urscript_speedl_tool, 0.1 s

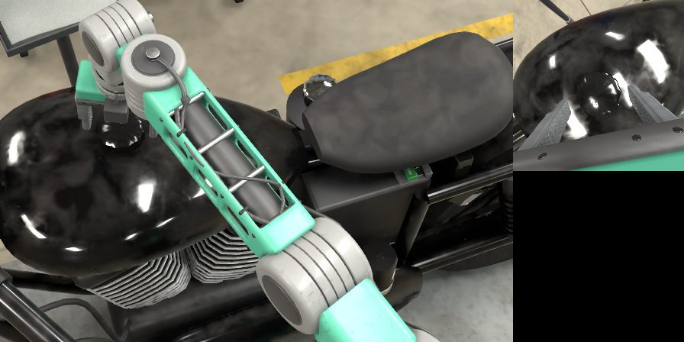R -220 983 721, -16 97 20, 98 17 -4, 88. Camera 2087, -1 84 54, 100 2 0

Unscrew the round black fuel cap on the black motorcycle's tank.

speedl(in_tool([0.002, -0.002, 0.050, 0.01, -0.04, 0.07]), a=5)
rq_move(51)
